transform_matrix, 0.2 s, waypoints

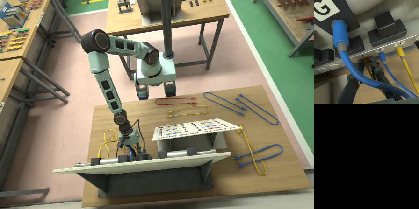R 604 -123 75, 61 14 -78, 0 -99 -17, 19. Base. Camera 737 75 967, -46 -6 -89, 8 99 -11
matrix: 0.796 0.003 0.606 0.604 -0.101 -0.985 0.138 -0.123 0.597 -0.171 -0.784 0.075; gripper: 0.019
base: 0.000 0.000 0.000

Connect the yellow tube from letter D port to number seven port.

matrix: 0.797 0.005 0.604 0.604 -0.100 -0.985 0.140 -0.122 0.596 -0.172 -0.785 0.075; gripper: 0.028
